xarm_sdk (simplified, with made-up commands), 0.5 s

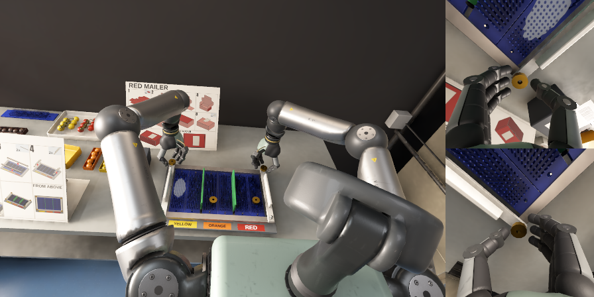R 634 -81 53, -3 0 -100, 68 73 -2, 35, tips 0 -27 145, 23 22 146, 0 26 147, -23 23 146. L 632 310 52, -4 0 -100, -66 75 3, 36, tips 0 28 145, 23 -22 146, 0 -25 147, -23 -22 146. Base. Camera -81 181 806, 73 -8 -68, 0 -99 11
right.set_servo_cartesian([633.6, -81.4, 52.6, -178.8, -1.0, 137.0])
right.set_gripper_position(238)
right.move_thumb(0.0, -27.3, 144.7)
right.move_index(23.0, 22.4, 146.0)
right.move_middle(0.0, 25.7, 147.1)
right.move_ring(-23.0, 22.7, 146.5)
left.set_servo_cartesian([632.0, 310.3, 51.6, 178.4, -1.8, -138.8])
left.set_gripper_position(242)
left.move_thumb(0.0, 28.3, 144.8)
left.move_index(23.0, -22.4, 146.4)
left.move_middle(0.0, -25.3, 147.3)
left.move_ring(-23.0, -22.4, 146.5)
base.move(0.0, 0.0, 0.0)

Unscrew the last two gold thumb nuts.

right.set_servo_cartesian([634.0, -82.2, 52.5, -178.6, 0.7, 78.9])
right.set_gripper_position(220)
right.move_thumb(0.0, -26.7, 145.4)
right.move_index(23.0, 24.3, 146.7)
right.move_middle(0.0, 25.1, 147.2)
right.move_ring(-23.0, 23.8, 146.4)
left.set_servo_cartesian([630.4, 308.7, 50.8, 180.7, -2.2, -197.0])
left.set_gripper_position(219)
left.move_thumb(0.0, 25.9, 144.8)
left.move_index(23.0, -23.6, 146.7)
left.move_middle(0.0, -24.9, 146.5)
left.move_ring(-23.0, -24.4, 146.5)
